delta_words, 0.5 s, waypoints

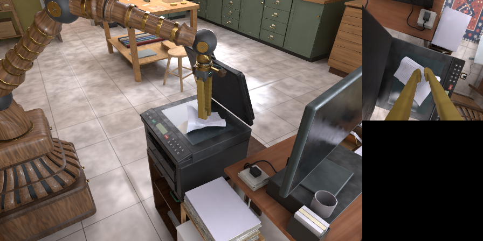R 87 640 937, 4 100 2, -57 3 -82, 10. Camera 1585, -2 59 81, 100 3 0

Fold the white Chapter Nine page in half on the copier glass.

R right 4 down 8 away 1 cw 21 tipleft 2 close 10
